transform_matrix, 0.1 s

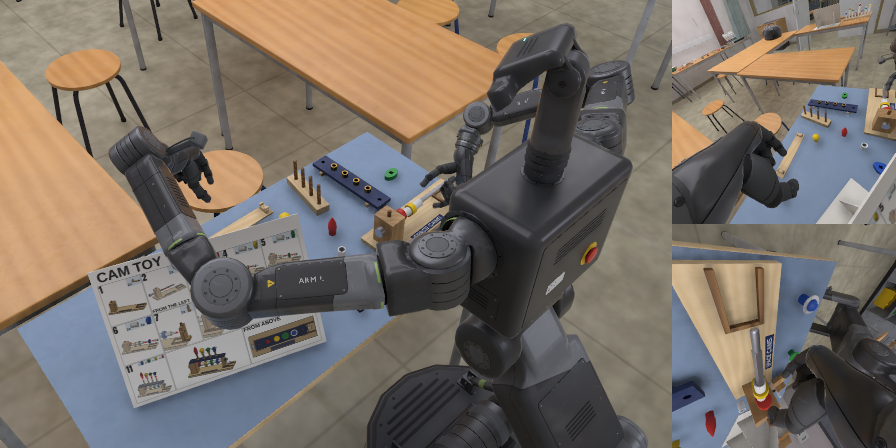R 353 -181 842, 29 90 -33, -76 1 -64, 29, tips 15 16 124, 15 77 125, 6 44 74, -10 40 66, -22 39 59. L 536 329 1051, -22 -26 -94, -77 64 0, 23, tips 15 -21 124, 15 -73 125, 6 -43 74, -10 -40 66, -22 -39 60. Base. Camera -320 740 1878, 52 -46 -72, -67 -74 0
right matrix: 0.574 -0.765 0.292 0.353 -0.441 0.012 0.898 -0.181 -0.690 -0.644 -0.330 0.842; gripper: 0.029; thumb: 0.015 0.016 0.124; index: 0.015 0.077 0.125; middle: 0.006 0.044 0.074; ring: -0.010 0.040 0.066; little: -0.022 0.039 0.059
left matrix: -0.603 -0.767 -0.219 0.536 -0.721 0.642 -0.261 0.329 0.341 0.000 -0.940 1.051; gripper: 0.023; thumb: 0.015 -0.021 0.124; index: 0.015 -0.073 0.125; middle: 0.006 -0.043 0.074; ring: -0.010 -0.040 0.066; little: -0.022 -0.039 0.060
base: 0.000 0.000 0.000

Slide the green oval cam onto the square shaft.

right matrix: 0.447 -0.820 0.356 0.360 -0.502 0.099 0.859 -0.185 -0.740 -0.563 -0.368 0.847; index: 0.015 0.076 0.125; ring: -0.010 0.040 0.065; little: -0.021 0.039 0.060
left matrix: -0.603 -0.767 -0.220 0.537 -0.721 0.642 -0.261 0.329 0.342 0.001 -0.940 1.051; middle: 0.006 -0.044 0.073; little: -0.021 -0.039 0.059
